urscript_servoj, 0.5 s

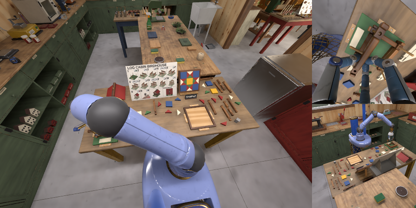R joints -73 41 -18 89 17 53 48, 315 452 123, -2 1 -100, 100 -1 -2, 9, tips 0 -18 145, 5 8 142, -5 8 142. Torso joints 594. Base. Head -8 55. Camera 11 141 767, 57 -8 -82, -14 -99 0
servoj([-1.2662, 0.7214, -0.3216, 1.5498, 0.2957, 0.9214, 0.8444])
rq_move(239)
set_thumb([0.000, -0.018, 0.145])
set_index([0.005, 0.008, 0.142])
set_middle([-0.005, 0.008, 0.142])
set_torso([0.594])
set_base([0.000, 0.000, 0.0000])
set_head([-0.1401, 0.9606])

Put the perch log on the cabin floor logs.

servoj([-1.2607, 0.7436, -0.3129, 1.5581, 0.3025, 0.8896, 0.8386])
rq_move(221)
set_thumb([0.000, 0.011, 0.127])
set_index([-0.018, -0.011, 0.119])
set_middle([0.018, -0.011, 0.119])
set_base([0.000, 0.000, 0.0001])
set_head([-0.1412, 0.9597])
